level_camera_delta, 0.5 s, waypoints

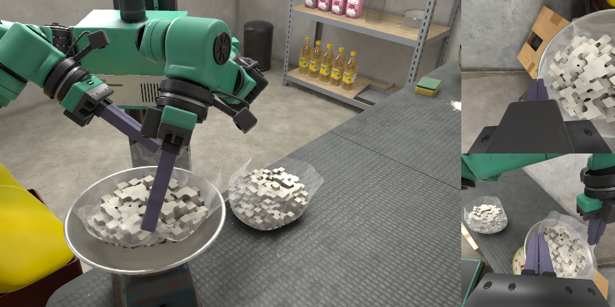R -118 348 554, 80 57 -20, -6 -25 -97, 0. L -96 354 385, -26 77 -59, -13 57 81, 0. Camera 644, 0 55 83, 100 -1 0

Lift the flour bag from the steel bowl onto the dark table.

R510448519472490507499 L535443520502470486499
